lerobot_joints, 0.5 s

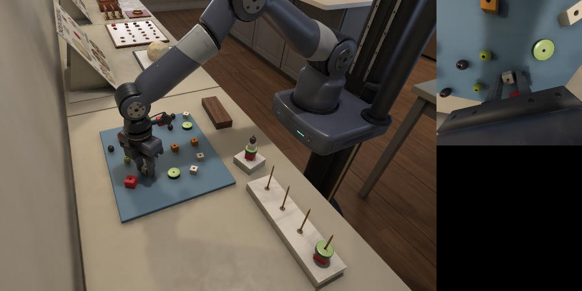R joints 0 66 56 0 57 -33, 649 2 27, 0 0 -100, -54 84 0, 31. Torso joints 530. Base. Camera 714 554 590, -35 -66 -66, -90 43 5
{"j1.pos": -0.2, "j2.pos": 66.4, "j3.pos": 56.4, "j4.pos": -0.1, "j5.pos": 57.2, "j6.pos": -32.6, "grip.pos": 28, "t1.pos": 530.0, "forward.pos": 0.0, "left.pos": 0.0, "turn_left.pos": 0.0}

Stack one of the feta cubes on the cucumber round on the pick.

{"j1.pos": -0.1, "j2.pos": 66.5, "j3.pos": 56.2, "j4.pos": -0.2, "j5.pos": 57.5, "j6.pos": -32.6, "grip.pos": 20, "t1.pos": 530.0, "forward.pos": 0.0, "left.pos": 0.0, "turn_left.pos": 0.0}
